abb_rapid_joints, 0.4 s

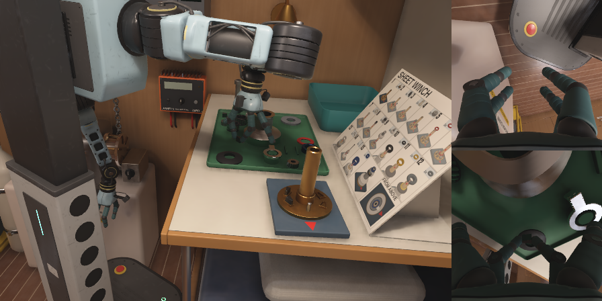R joints 96 85 -115 130 -95 80 -35, 318 -309 935, -13 2 -99, -17 -99 0, 112, tips 19 -92 115, 19 92 115, -19 15 133, -19 -15 133. L joints 16 4 -112 16 -95 25 -127, 159 202 463, -20 2 -98, -90 -40 18, 46, tips 19 31 131, 19 -31 131, -19 -31 131, -19 31 131. Torso joints 753. Base. Camera -471 -746 1358, 75 47 -47, 55 -83 5
T_ROB_R: MoveAbsJ [96.3,84.5,-114.7,129.6,-95.1,79.9,-35.2], vmax, fine, tool0;
T_ROB_R: g_MoveTo 111.7;
T_ROB_R: Set_thumb [18.6,-91.8,115.0];
T_ROB_R: Set_index [18.6,91.8,115.4];
T_ROB_R: Set_middle [-18.6,14.8,133.0];
T_ROB_R: Set_ring [-18.6,-15.0,133.0];
T_ROB_L: MoveAbsJ [16.2,3.8,-111.9,15.5,-95.1,24.7,-127.4], vmax, fine, tool0;
T_ROB_L: g_MoveTo 46.4;
T_ROB_L: Set_thumb [18.6,31.2,131.3];
T_ROB_L: Set_index [18.6,-31.3,131.0];
T_ROB_L: Set_middle [-18.6,-31.3,131.0];
T_ROB_L: Set_ring [-18.6,31.2,131.0];
Set_torso [753.5];
Set_base [0.0,0.0,0.0];

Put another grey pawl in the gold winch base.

T_ROB_R: MoveAbsJ [101.8,109.6,-112.2,125.3,-95.0,89.8,-54.3], vmax, fine, tool0;
T_ROB_R: Set_thumb [18.6,-91.9,114.9];
T_ROB_R: Set_middle [-18.6,5.3,130.0];
T_ROB_R: Set_ring [-18.6,-5.5,130.0];
T_ROB_L: MoveAbsJ [16.3,3.9,-112.0,15.8,-95.2,24.8,-127.2], vmax, fine, tool0;
T_ROB_L: g_MoveTo 46.5;
T_ROB_L: Set_thumb [18.6,31.4,131.3];
T_ROB_L: Set_index [18.6,-30.9,131.6];
T_ROB_L: Set_middle [-18.6,-30.9,131.6];
T_ROB_L: Set_ring [-18.6,31.6,131.6];
